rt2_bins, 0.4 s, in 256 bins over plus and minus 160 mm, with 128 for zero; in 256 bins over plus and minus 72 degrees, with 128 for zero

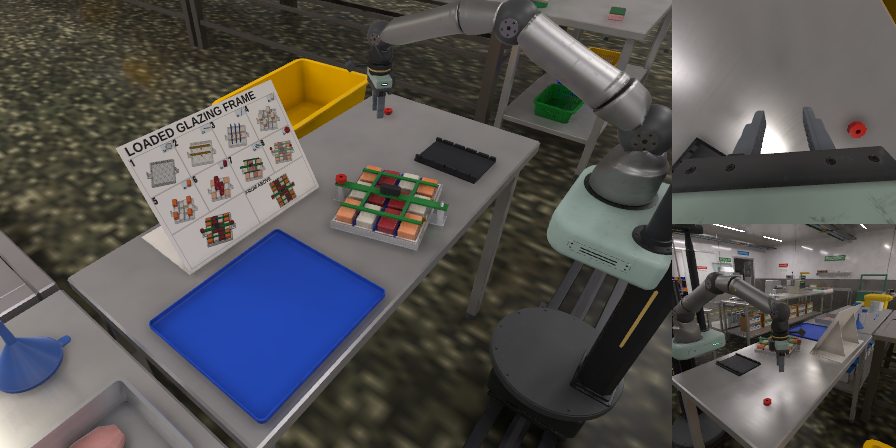R 724 55 81, 0 0 -100, 76 -65 0, 43. Base. Camera -4 1151 749, 48 -59 -65, -78 -63 -1

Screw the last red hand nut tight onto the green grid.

0 138 96 125 128 128 156 155 128 128 128
